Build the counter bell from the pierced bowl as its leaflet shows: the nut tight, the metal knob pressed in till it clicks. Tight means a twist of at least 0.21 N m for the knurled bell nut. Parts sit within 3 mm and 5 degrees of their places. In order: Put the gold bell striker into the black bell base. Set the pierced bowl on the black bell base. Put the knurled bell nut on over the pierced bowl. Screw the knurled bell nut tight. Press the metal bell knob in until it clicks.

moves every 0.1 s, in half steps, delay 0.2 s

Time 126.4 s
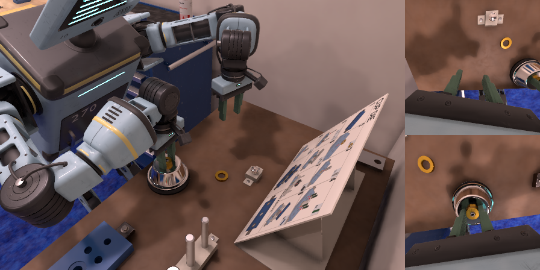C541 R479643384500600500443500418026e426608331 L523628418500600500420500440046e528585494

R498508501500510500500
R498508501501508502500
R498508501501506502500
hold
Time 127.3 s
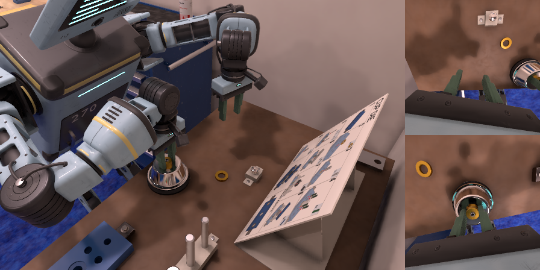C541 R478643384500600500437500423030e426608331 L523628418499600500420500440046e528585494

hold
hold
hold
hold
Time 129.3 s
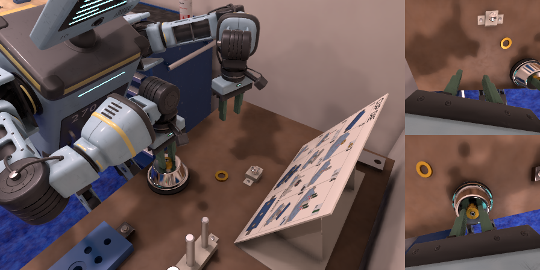C541 R478642384500600500436500423026e425604330 L523628418500600500420500440046e528585494

R500500500500508500500
hold
R500500500500504500500
R500500500500504500500
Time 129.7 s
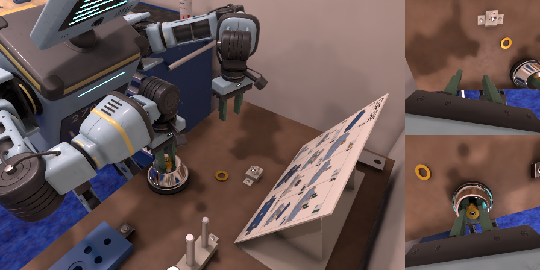C541 R478642384500600500432500427026e425600330 L523628418499600500420500440046e528585494

R500500500500506500500
hold
R500500500500504500500
R500500500500504500500
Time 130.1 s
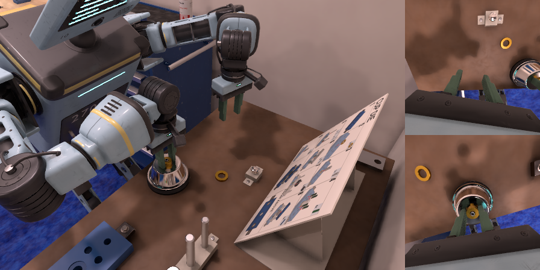C541 R478642384500600500430500428026e425600330 L523628418499600500420500440046e528585494

R500500500500504500500
R500500500500504500500
R500500500500504500500
R500500500500504500500
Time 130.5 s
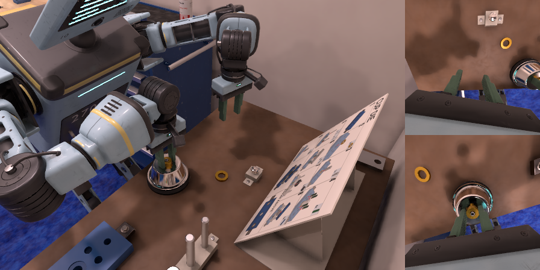C541 R478642384500600500429500430026e425600330 L523628418499600500420500440046e528585494

hold
hold
R500500500500502500515
R500500500500502500508
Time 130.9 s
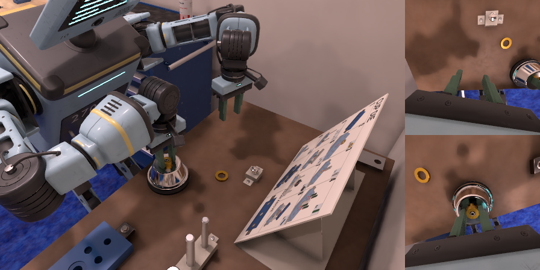C541 R478642384500600500428500431026e425600330 L523628418499600500420500440046e528585494

hold
hold
R500500500500492500500
R500500500500478500500
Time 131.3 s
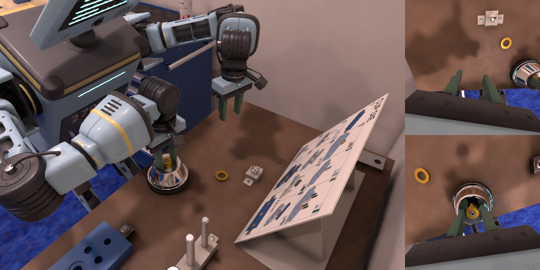C541 R478642384500600500427500431034e425600330 L523628418499600500420500440046e528585494

R500498500500462500500
R500498500500444500500
R500498500500432500500
R500498500500430500500
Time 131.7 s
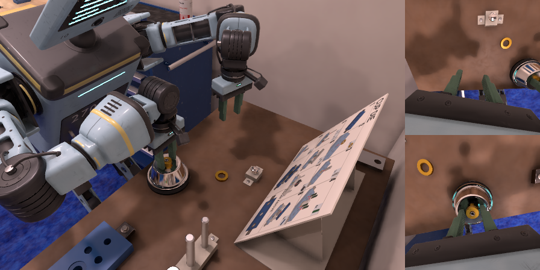C541 R478642384500600500443500418034e425601330 L523628418499600500420500440046e528585494

R500498500500438500500
R498498501500452500500e501490502
R498500501500468500500
R500500500
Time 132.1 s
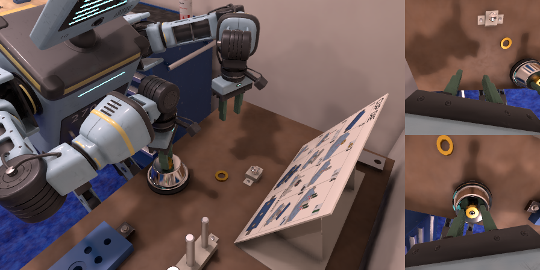C541 R478642384500600500488500401034e425601330 L523628418499600500420500440046e528585494

hold
hold
hold
R500500500500500500465
hold
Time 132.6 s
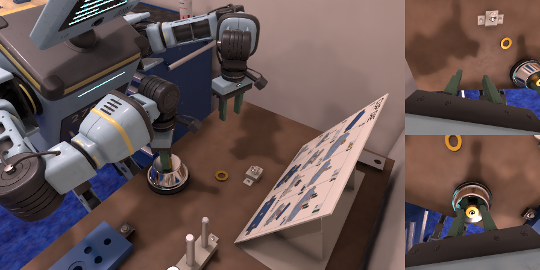C541 R478642384500600500497500400034e425600330 L523628418499600500420500440046e528585494

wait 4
R500502500
R500506500500502500500
R500506500500510500500
R500506500498518501500
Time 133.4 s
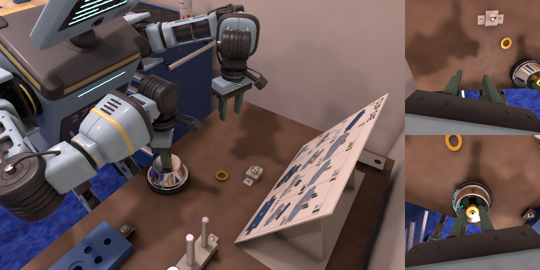C541 R478642384500600500497500400027e425600330 L523628418500600500420500440046e528585494

R500506500498520501500
R500506500500520500500
R500506500500522500500
R500504500501522502500
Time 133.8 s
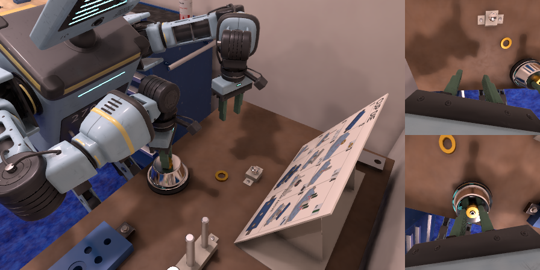C541 R478642384500600499486499401027e425600330 L523628418499600500420500440046e528585494

R500504500501522502500e496494497
R500504500500522500500
R500504500500518500500
R500504500500514500500
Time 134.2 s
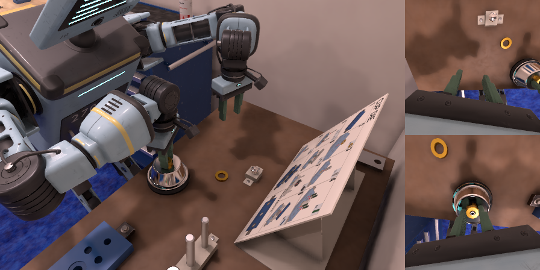C541 R478642384500600500471500404027e425600330 L523628418500600500420500440046e528585494

R500504500500510500500
R500504500500508500500
R500504500500508500500
R500504500500510500500
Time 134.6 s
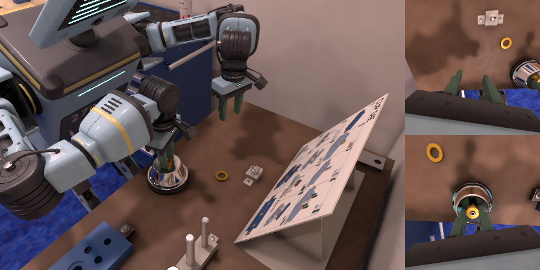C541 R478642384500600500463500407027e425599330 L523628418499600500420500440046e528585494

R500504500500510500500
R500502500500508500500
R500502500500508500500
R500502500500508500500
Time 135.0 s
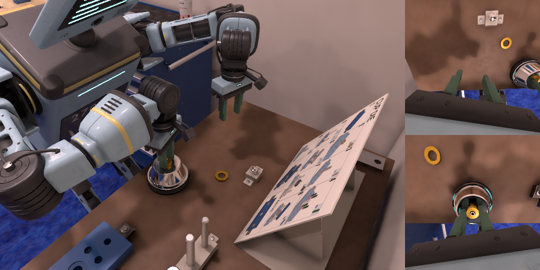C541 R478642384500600500458500409027e425599330 L523628418499600500420500440046e528585494

R500502500501508502500
R500502500501510502500
R500502500500514500500
R500502500500520500500
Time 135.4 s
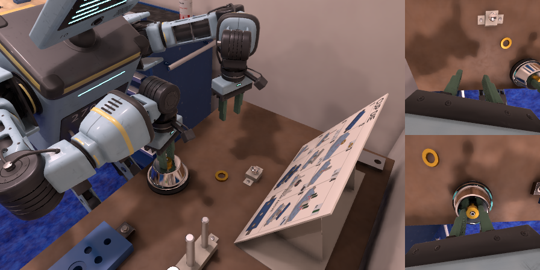C541 R478642384500600500454500411027e425599330 L523628418500600500420500440046e528585494

R500502500500522500500
R500502500500520500500
R500502500500512500500
hold
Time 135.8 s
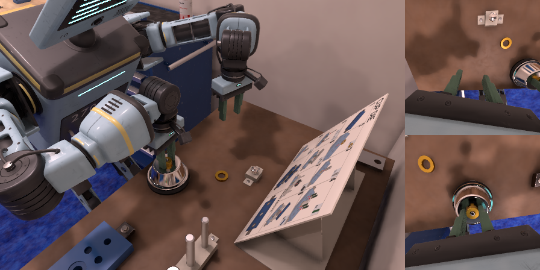C541 R478642384500600500442500418027e425599330 L523628418500600500420500440046e528585494

hold
hold
R500502500500502500500
R500504500500510500500
R500504500500516500500
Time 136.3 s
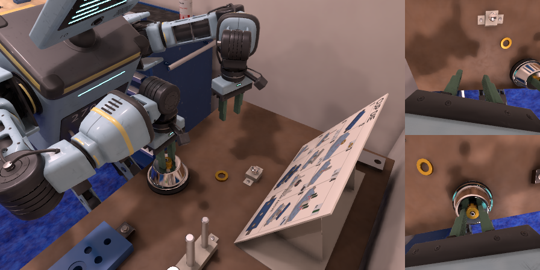C541 R478642384500600500439500421026e425599330 L523628418499600500420500440046e528585494

R500504500500520500500
R500504500500522500500
R500504500500522500500
R500502500500522500500
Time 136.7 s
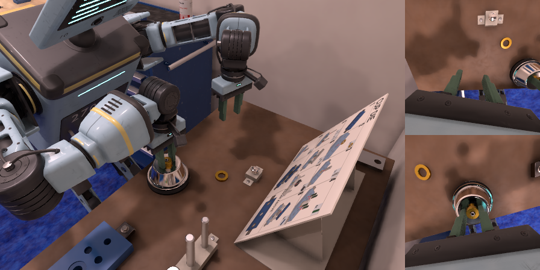C541 R478642384500600500430500428027e425599330 L523628418500600500420500440046e528585494

R500502500500518500500
R500502500500512500500
R500502500500508500500
R502502499500508500500
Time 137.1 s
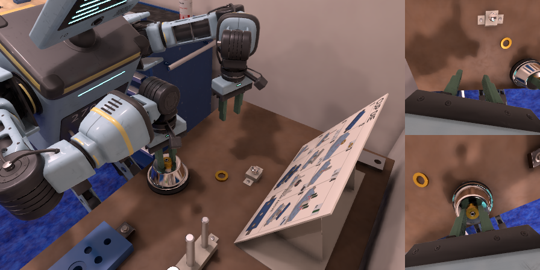C541 R478642384500600500422500438027e425599330 L523628418499600500420500440046e528585494

R502502499500510500500
R502502499500508500500
hold
hold
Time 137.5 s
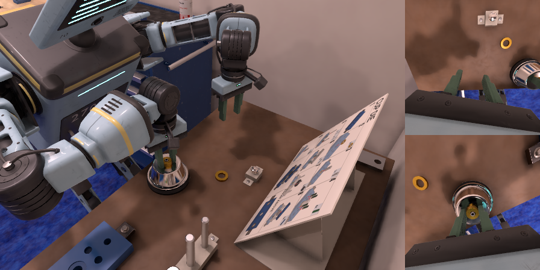C541 R478642384500600500418500442027e425599330 L523628418500600500420500440046e528585494

R501502502500502500515
R501500502500502500507
hold
hold
hold
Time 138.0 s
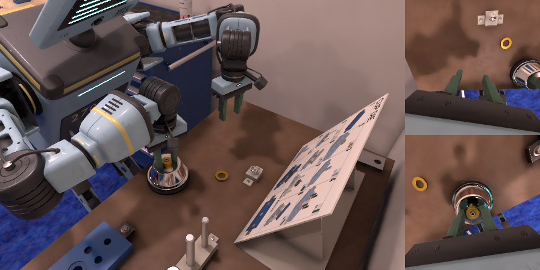C541 R478643384500600500418500443041e425599330 L523628418499600500420500440046e528585494

hold
R500498500500494500500
R500498500500482500500
R500498500500474500500
R500498500500472500500
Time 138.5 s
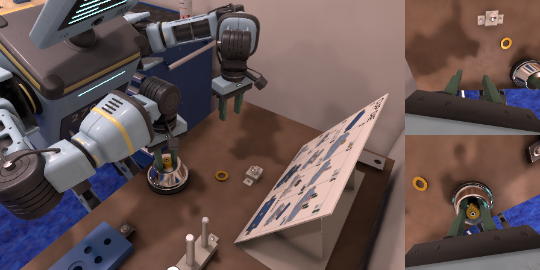C541 R478642384500600500418500442034e425599330 L523628418499600500420500440046e528585494

R500500500500478500500
hold
R500500500
hold
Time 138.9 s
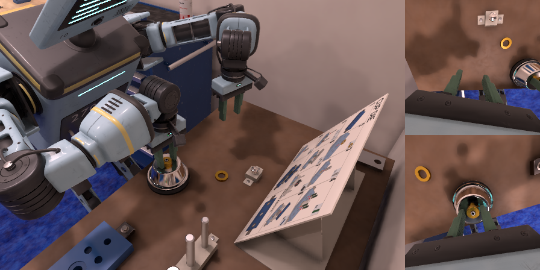C541 R478642384500600500430500428034e425599330 L523628418499600500420500440046e528585494

R500500500500500500466
hold
hold
hold
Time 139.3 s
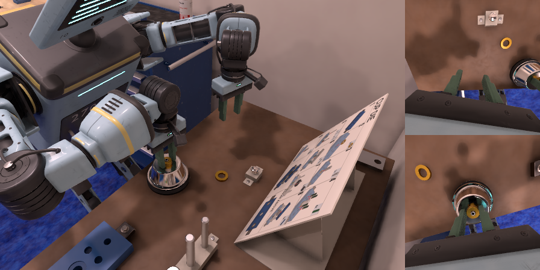C541 R478642384500600500431500427027e425599330 L523628418499600500420500440046e528585494

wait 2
R500502500
R500502500500502500500
R500504500500510500500
R502504499500518500500
R500502500500522500500
R500500500500494500500
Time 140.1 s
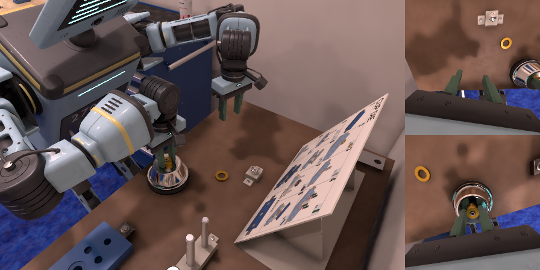C541 R478642384500600500428500430026e425599330 L523628418500600500420500440046e528585494

hold
hold
hold
hold
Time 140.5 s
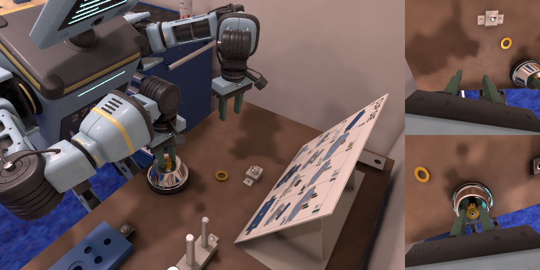C541 R478642384500600500429500430026e425599330 L523628418499600500420500440046e528585494

R500500500500500500518
hold
hold
hold
hold
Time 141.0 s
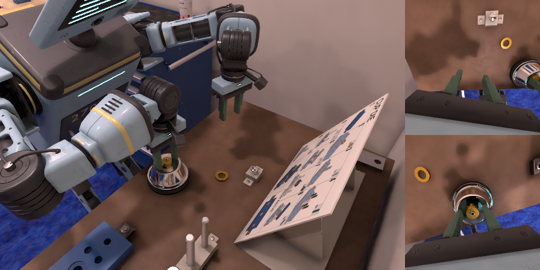C541 R478642384500600500429500430044e425599330 L523628418499600500420500440046e528585494

hold
R500496500 L501500497
R500490500 L503500494
R500482500 L506502490500498500500
R499474498 L509502486500496500500
R499466498 L510502481500496500500
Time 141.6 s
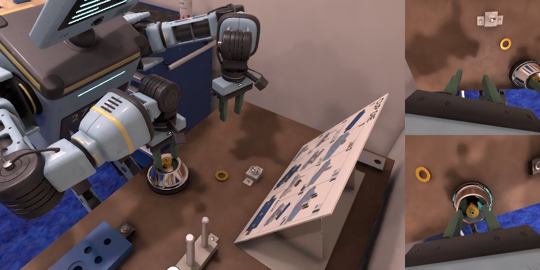C541 R478641384500600500429500430044e425599330 L524628417499600500420500439046e528585493

R497460495e493462499 L512502475500496500500
R489460483e480452493 L513504470500494500500e497498486
R478462471e468464483 L516504466499492498500e496498468
R468476463e462486475 L517504464500492500500
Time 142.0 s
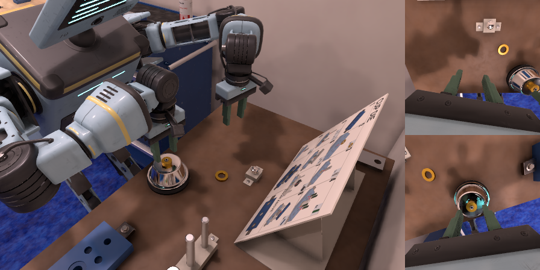C541 R478633383500600500429500430044e424594330 L526628413499600500423500437046e528585489

R464488454 L519504463500494500500
R459498449 L519506464500494500500
R456500449 L519504463499492498500
R456502449 L519504463499492498500
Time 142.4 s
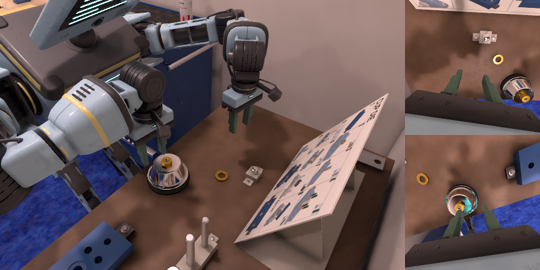C541 R471629375500600500429500430044e416589325 L530629405499600500426500433046e527586482

R456502449 L519504463500492500500
R458502448 L519504463500492500500
R458500448 L519506463499492498500
R461498448 L519510464499492498500
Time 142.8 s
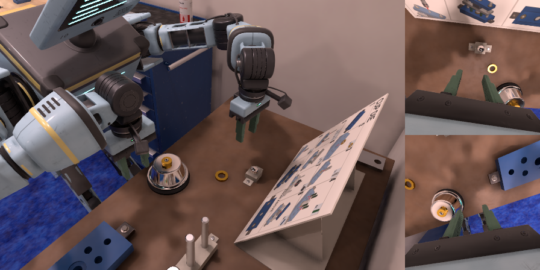C541 R461629364500600500429500430044e403591318 L533630397499600500430500428046e525586474

R461498448 L520514466500492500500
R460500447e438502486 L518522470500492500500
R458500448 L514530475499492498500
R460500451 L510536481499494498500
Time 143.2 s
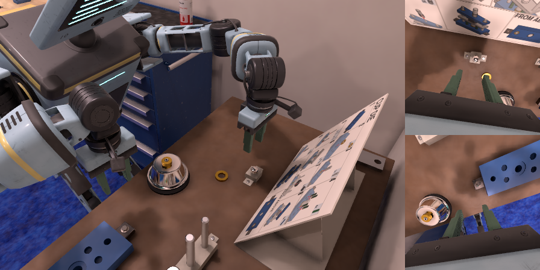C541 R453629352500600500429500430044e391593314 L538633390499600500435500424046e522587465

R463500456 L508538489500494500500
R467498461 L506532494500494500500
R472498465 L503526496499494498500
R478500471 L500522500
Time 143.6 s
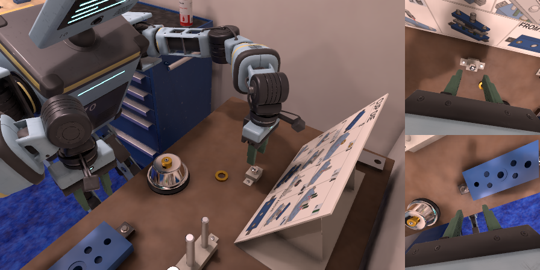C541 R444629342500600500429500430044e378595312 L540640386500600500438500421046e520591460

R481502478 L500518500500498500500
R487502484 L502512499500498500500
R492500489 L502508499500498500500
hold
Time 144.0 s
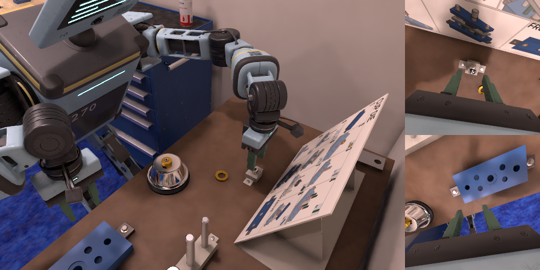C541 R439629337500600500429500430044e370596312 L540644386500600500441500420046e521593460

hold
R500500500
hold
L500500500
L500504500
L498510501500500500492
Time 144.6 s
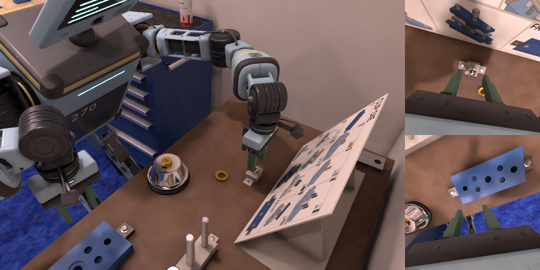C541 R439629336500600500429500430044e369596312 L540645386500600500441500419046e521594460

L498518501
L500522500
L500526500
L500524500
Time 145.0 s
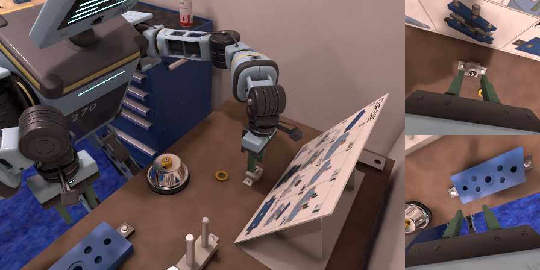C541 R439629336500600500429500430044e369596312 L540648386500600500441500419038e521595461

L500518500
L500512500
L500508500
hold
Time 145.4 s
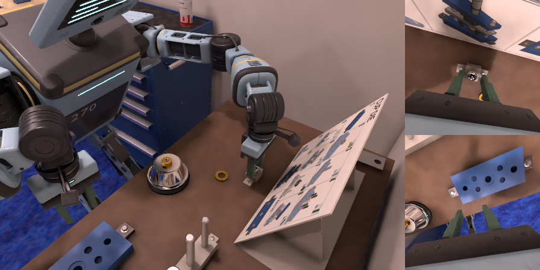C541 R439629336500600500429500430044e369596312 L540652386500600500441500419038e521597461

hold
hold
L500500500500500500462
hold
hold
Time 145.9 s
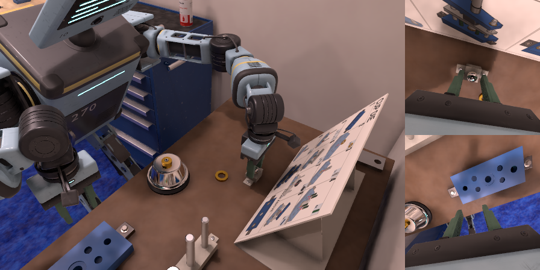C541 R439629336500600500429500430044e369596312 L540653386500600500441500419038e521598461

hold
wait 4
L500496500
L500492500
L499486498
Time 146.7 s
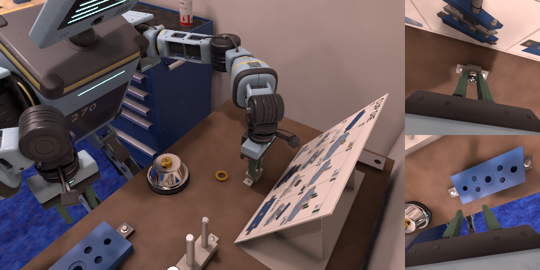C541 R439629336500600500429500430044e369596312 L540653386500600500441500419020e521598461

L499484498
L500478500
L498472501
L500466500
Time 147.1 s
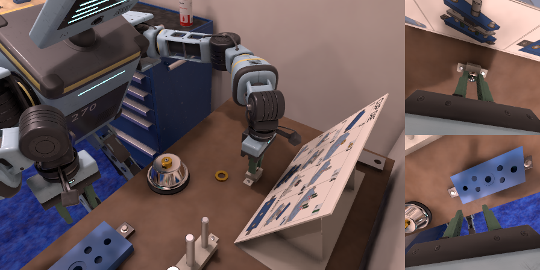C541 R439629336500600500429500430044e369596312 L540650386500600500441500419020e521597460

L500464500
L500458500
L499452498
L493448499
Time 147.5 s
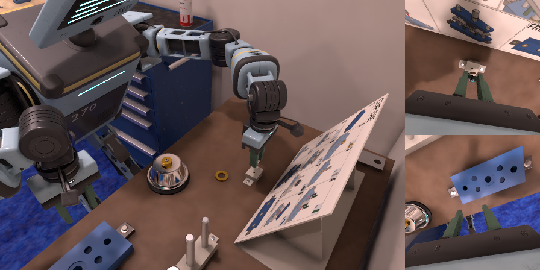C541 R439629336500600500429500430044e369596312 L540643386500600500441500419020e521593460

L487448500
L476450502
L465458498
L453470498
